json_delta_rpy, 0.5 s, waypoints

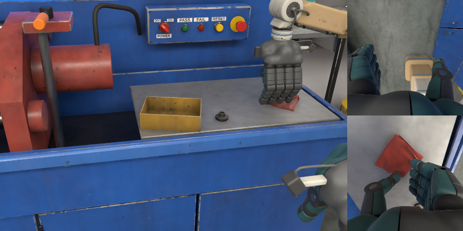R 453 -402 45, 0 0 -100, 3 100 0, 25, tips 0 -27 180, 43 24 184, 14 24 184, -14 24 184, -43 24 184. L 658 243 88, 0 0 -100, 0 -100 0, 156, tips 0 97 180, 43 -93 183, 14 -93 183, -14 -93 183, -43 -93 183. Camera 968 536 495, -18 -87 -46, -98 20 1

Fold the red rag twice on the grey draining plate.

{"right": {"position": {"x": 0.6, "y": -0.2, "z": 15.3}, "thumb": {"thumb_x": 0.0, "thumb_y": 0.1, "thumb_z": 0.1}, "index": {"index_x": 0.0, "index_y": -0.5, "index_z": 0.0}, "middle": {"middle_x": 0.0, "middle_y": -0.5, "middle_z": 0.0}, "ring": {"ring_x": 0.0, "ring_y": -0.5, "ring_z": 0.0}, "little": {"little_x": 0.0, "little_y": -0.5, "little_z": 0.0}}, "left": {"position": {"x": 0.1, "y": 0.0, "z": -0.1}}}
